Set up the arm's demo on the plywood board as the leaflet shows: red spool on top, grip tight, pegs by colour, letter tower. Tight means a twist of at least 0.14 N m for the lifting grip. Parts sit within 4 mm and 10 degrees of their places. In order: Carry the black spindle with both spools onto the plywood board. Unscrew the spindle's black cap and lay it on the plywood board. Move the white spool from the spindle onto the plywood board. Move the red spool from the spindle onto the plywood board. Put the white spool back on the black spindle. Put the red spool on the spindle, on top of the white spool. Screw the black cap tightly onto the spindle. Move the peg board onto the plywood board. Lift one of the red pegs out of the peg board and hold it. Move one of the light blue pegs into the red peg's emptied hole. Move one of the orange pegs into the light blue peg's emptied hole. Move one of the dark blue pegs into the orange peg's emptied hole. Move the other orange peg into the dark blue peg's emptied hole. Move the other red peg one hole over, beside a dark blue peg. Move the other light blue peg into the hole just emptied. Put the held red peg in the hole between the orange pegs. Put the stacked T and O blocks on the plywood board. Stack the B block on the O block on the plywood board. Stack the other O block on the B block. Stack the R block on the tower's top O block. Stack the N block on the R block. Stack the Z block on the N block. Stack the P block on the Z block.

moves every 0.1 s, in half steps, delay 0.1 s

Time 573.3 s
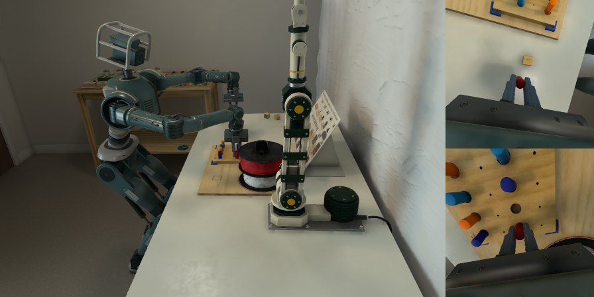C526 R502689611500600500599500490017e438632573 L500673694497594466401500510016e450628766

R500452500
R501442506
R504448528
R507464548
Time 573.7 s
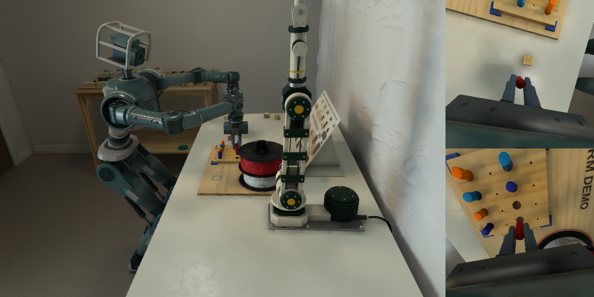C526 R502677613500600500599500490017e439627574 L500672694497594466401500510016e450628766

R504502546
R503536532
R501548514
R501542504
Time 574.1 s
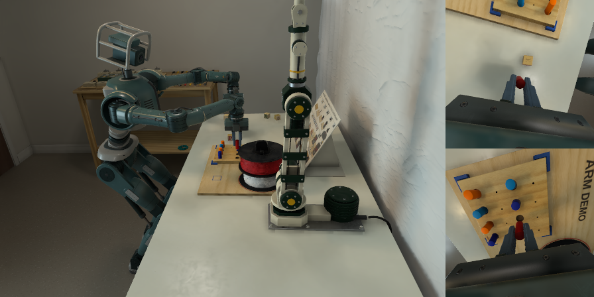C526 R503683621499600500599501490017e441629579 L500673694497594466401500510016e450628766

R500524500
R500508500
hold
hold
R500504500
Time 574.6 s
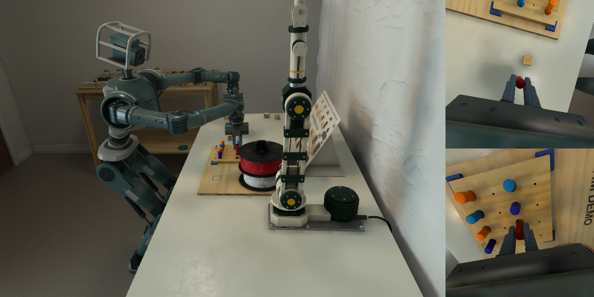C526 R503685621500600500599500490017e441631579 L500673694497594466401500510016e450628766

R502510500
R502516500
R500518502
R500518502
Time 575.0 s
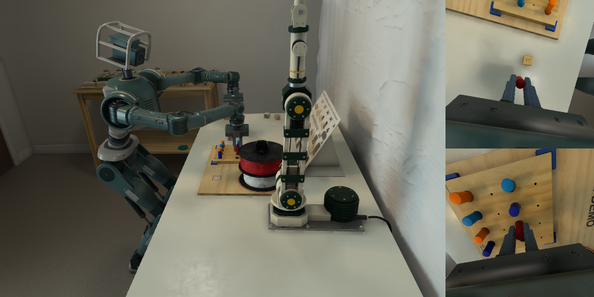C526 R503689621500600500599500490017e441632580 L500673694497594466401500510016e450628766

R500514500
R500508498
hold
R500502500
hold
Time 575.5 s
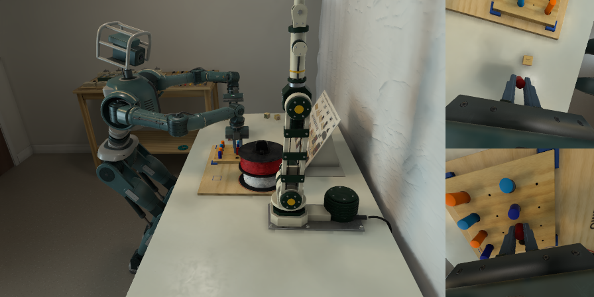C526 R503690621500600500599500490017e441633580 L500672694497594466401500510016e450628766

R500502500500500500519
hold
hold
hold
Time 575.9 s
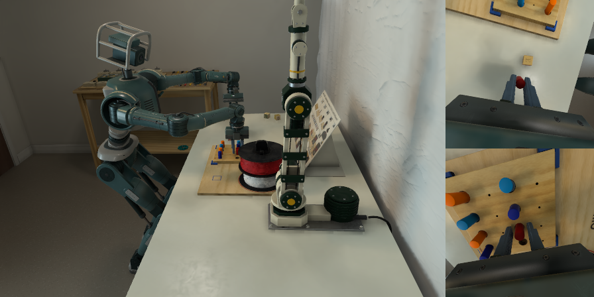C526 R503690621500600500599500490036e441633580 L500673694497594466401500510016e450628766

R500496500
R500480500
R498462502
R486452509e498468492
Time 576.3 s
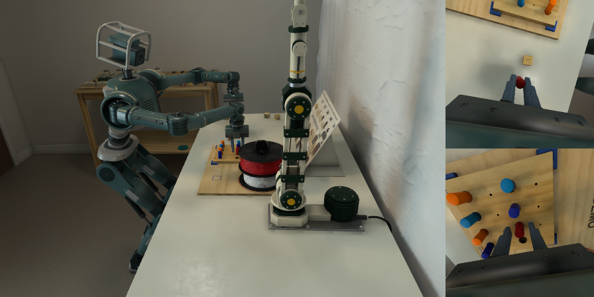C526 R503686621500600500599500490036e441631579 L500673694497594466401500510016e450628766

R470452519e495470487
R447470530
R430490543
R432504542
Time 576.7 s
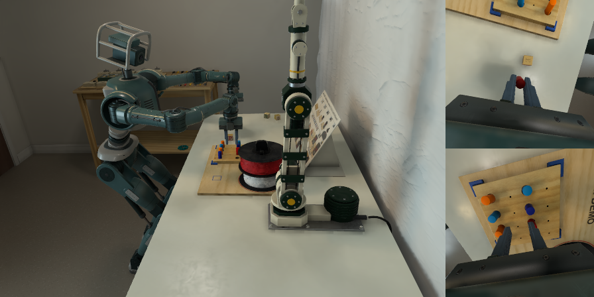C526 R492679628500600500599500490036e439627575 L500672694497594466401500510016e450628766

R441514538500500500500
R462528523
R484540510
R495542503
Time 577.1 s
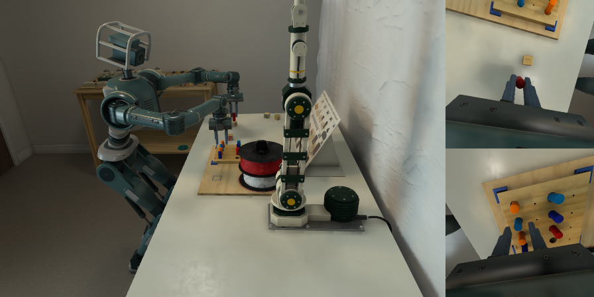C526 R483685633500600500599500490036e438630574 L500673694497594466401500510016e450628766

R498536502
R500522502
hold
hold
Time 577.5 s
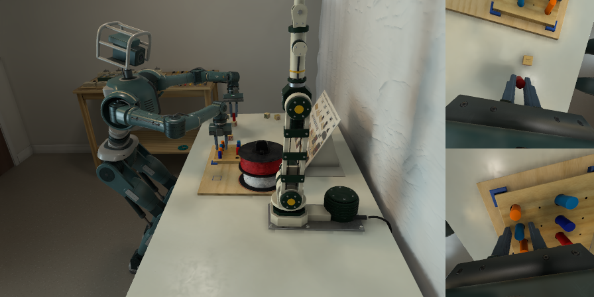C526 R483690634500600500599500490036e438633574 L500673694497594466401500510016e450628766

hold
R497500497500500500464
hold
hold
R500500500
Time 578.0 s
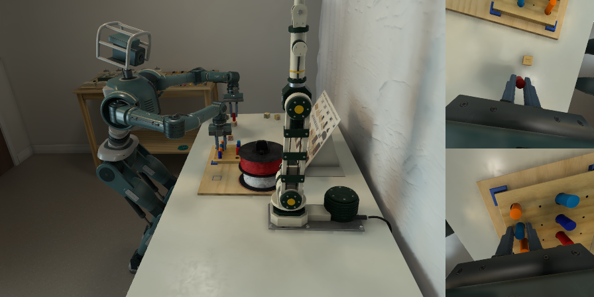C526 R483690633500600500599500490018e438633574 L500673694497594466401500510016e450628766

hold
hold
hold
R500496500
R500484500
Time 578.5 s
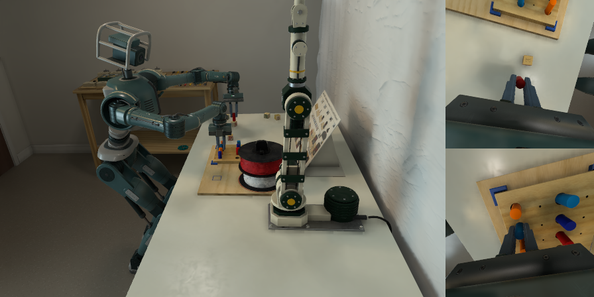C526 R483690633500600500599500490016e438632574 L500673694497594466401500510016e450628766

R500470500
R500454498
R501444496
R514448482
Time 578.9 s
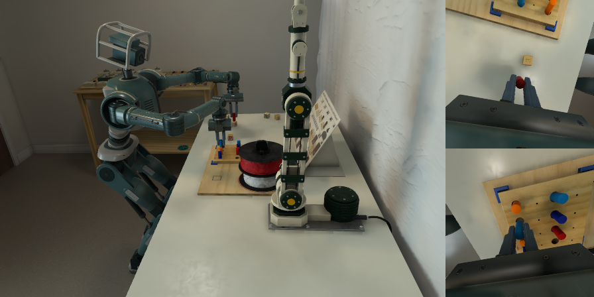C526 R483681633500600500599500490016e438628573 L500673694497594466401500510016e450628766

R531456464
R547476446
R559492433
R560500429
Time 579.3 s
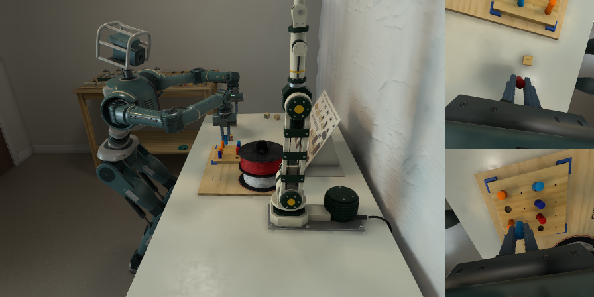C526 R493674622500600500599500490016e437625572 L500673694497594466401500510016e450628766

R557506434
R540526452
R519546475
R508550490
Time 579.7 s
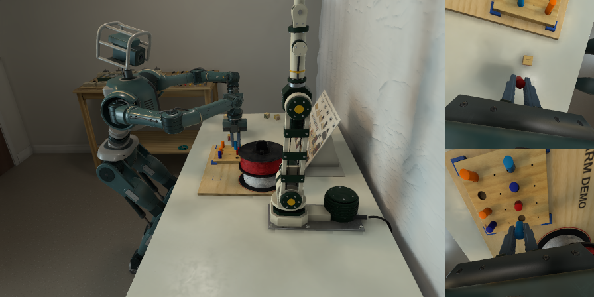C526 R501680611500600500600500490016e438628572 L500673694497594466401500510016e450628766

R503540497
R500522502
hold
hold
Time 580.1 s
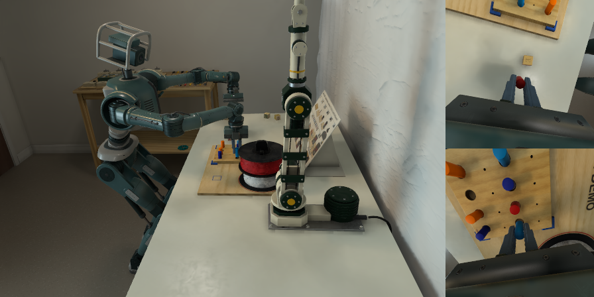C526 R502685611500600500599500490016e438630573 L500672694497594466401500510016e450628766

hold
R500506500
R500512500
R500516500
R500518500
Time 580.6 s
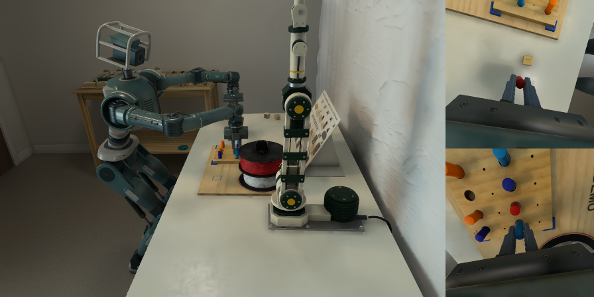C526 R502687611500600500599500490016e438631573 L500673694497594466401500510016e450628766

R500516500
R500512500
R500508500
hold
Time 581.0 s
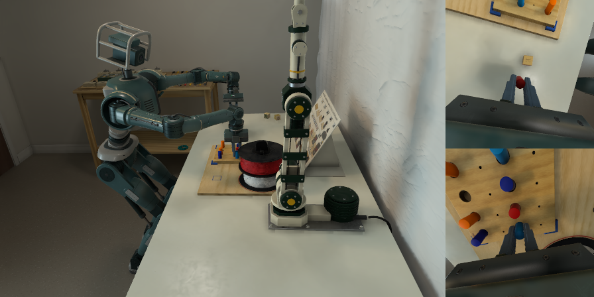C526 R502690611500600500599500490016e437632573 L500672694497594466401500510016e450628766

hold
R500502500500500500519
hold
hold
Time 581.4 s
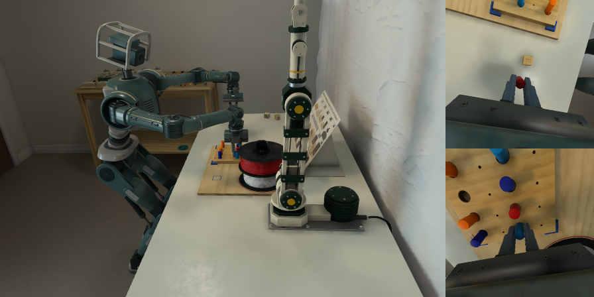C526 R502690611500600500599500490027e437632573 L500673694497594466401500510016e450628766

hold
hold
hold
R500488500 L498500490
R500468500 L492500475
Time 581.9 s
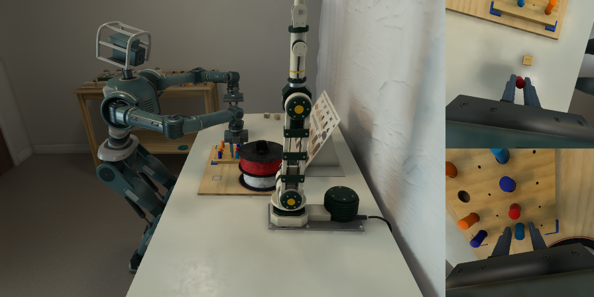C526 R502690611500600500599500490035e437632573 L500673694497594466401500510016e450628766

R495448495 L485502450
R485436489 L479504427
R464440475 L474504412
R435458457 L470504406
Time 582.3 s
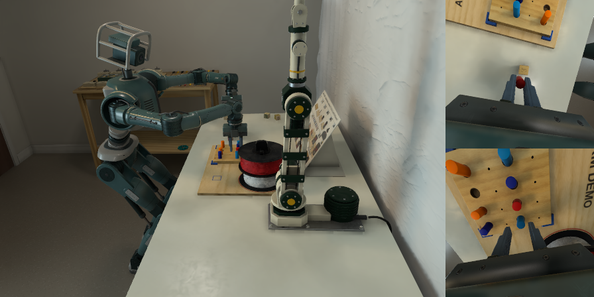C526 R498677608500600500599499490035e435627568 L496673679496594466401500510016e454629758

R418470447 L470504402
R413474444 L472504402
R418478447 L472504404
R425480451 L470504404
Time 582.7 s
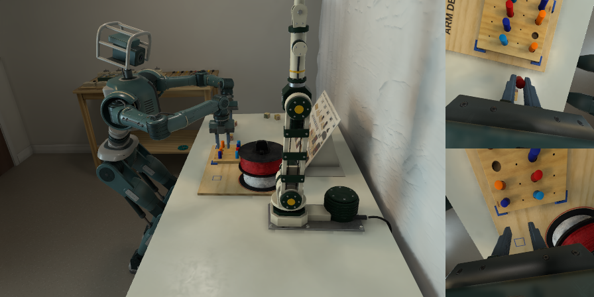C526 R481671597501600500599499490035e420625552 L490674660496594466401500510016e459629743

R437482459 L472504402
R457486473 L472504402
R476494485 L476516419
L484536446
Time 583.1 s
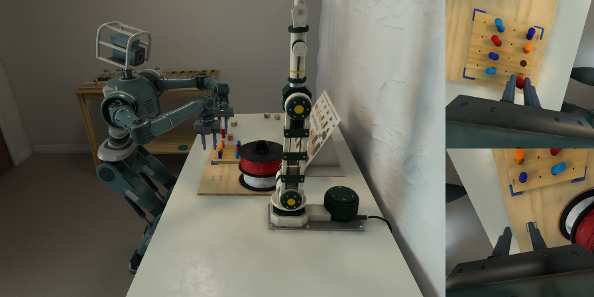C526 R469668590501600500599499490035e410624546 L483676636496594466401500510016e460629726

L492548473
L498548492
R500500500 L500534500
hold
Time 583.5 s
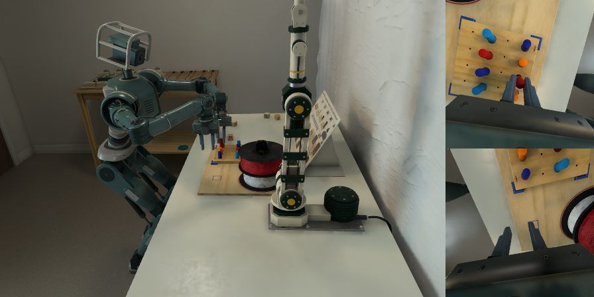C526 R469668590500600500599500490035e410624546 L482685633496594466401500510016e460634723

L500502500
hold
L500500500
L500502500
L500508502
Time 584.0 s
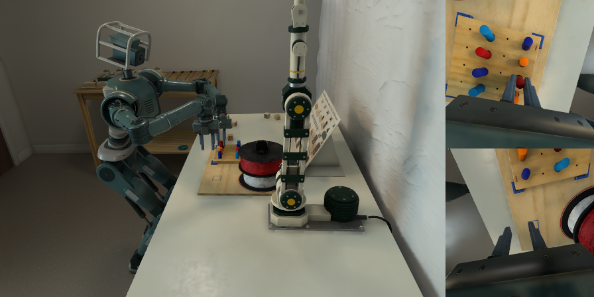C526 R469668590500600500599500490035e410624546 L482686633497594466401500510016e460634723

L500514502
L500518500
L500518500
L500516500
